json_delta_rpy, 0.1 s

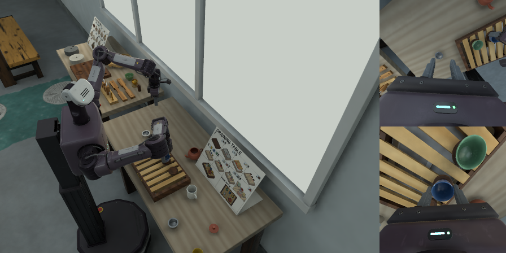R 445 18 94, 0 0 -100, 59 81 0, 52. L 465 296 314, 0 0 -100, -28 -96 0, 37. Base. Camera 269 -1129 1440, 20 70 -69, 96 -28 -1

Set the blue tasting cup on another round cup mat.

{"right": {"position": {"x": 0.0, "y": 0.0, "z": -2.0}, "rotation": {"roll": -0.1, "pitch": 0.1, "yaw": 0.0}, "grip": 0.62}}
